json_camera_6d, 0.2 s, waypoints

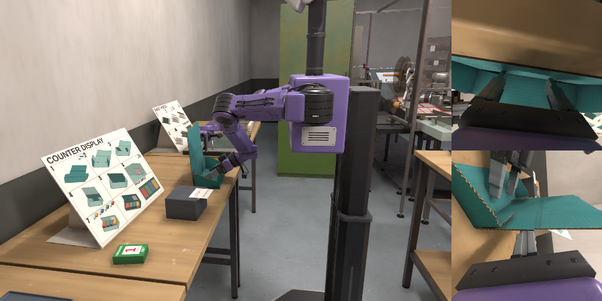R -134 -3 1477, -15 48 -86, -6 -88 -48, 0. L -72 107 1381, -81 48 32, -21 27 -94, 80. Base. Camera 1374, -3 -96 -27
{"right": {"position": [-0.134, -0.003, 1.477], "rotation": [0.986, 0.020, -0.165, -0.062, -0.878, -0.475], "gripper": 0.000}, "left": {"position": [-0.072, 0.107, 1.381], "rotation": [0.542, 0.832, 0.119, -0.208, 0.270, -0.940], "gripper": 0.080}, "base": [0.000, 0.000, 0.000]}

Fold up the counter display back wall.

{"right": {"position": [-0.124, -0.004, 1.476], "rotation": [0.991, 0.012, -0.132, -0.051, -0.886, -0.460], "gripper": 0.000}, "left": {"position": [-0.073, 0.118, 1.382], "rotation": [0.565, 0.817, 0.110, -0.207, 0.269, -0.941], "gripper": 0.080}, "base": [0.000, 0.000, 0.000]}
